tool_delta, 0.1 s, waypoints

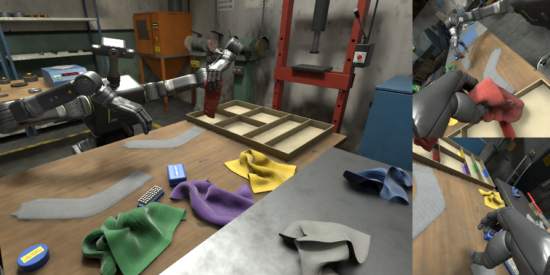R -251 338 802, 14 99 1, 99 -14 10, 45, tips 15 16 124, 21 77 126, 4 77 126, -13 78 122, -28 80 109. L 32 271 1173, -9 99 -12, 74 15 66, 8, tips 18 -37 123, 22 -62 126, 4 -59 126, -13 -55 122, -27 -55 109. Base. Camera 1272, -1 42 91, 100 2 0

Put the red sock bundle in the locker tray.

R500499500499500499501t500500501i500500500m500500500r500500500l500499500 L521529497498498501492t501474488i498521492m500509496r500502499l499499500
